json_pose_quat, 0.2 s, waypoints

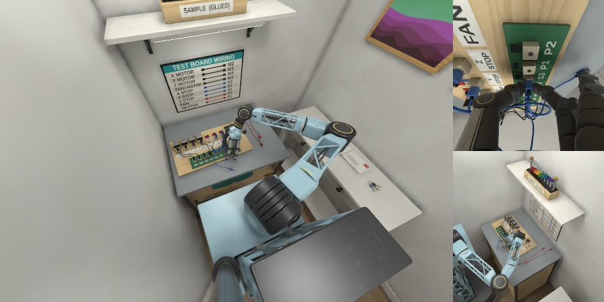R 540 -26 59, -10 51 -85, -99 -3 10, 8, tips 0 -16 174, 30 104 173, 0 14 177, -30 99 175. Base. Camera 4 177 906, 50 -20 -84, -37 -93 0
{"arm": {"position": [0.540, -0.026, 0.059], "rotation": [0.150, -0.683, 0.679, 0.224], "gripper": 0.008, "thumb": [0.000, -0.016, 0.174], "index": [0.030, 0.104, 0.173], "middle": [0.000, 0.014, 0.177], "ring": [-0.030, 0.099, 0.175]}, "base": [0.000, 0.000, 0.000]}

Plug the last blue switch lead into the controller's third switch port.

{"arm": {"rotation": [0.150, -0.684, 0.679, 0.220], "thumb": [0.000, -0.018, 0.174], "middle": [0.000, 0.015, 0.177], "ring": [-0.030, 0.098, 0.175]}, "base": [0.000, 0.000, -0.001]}
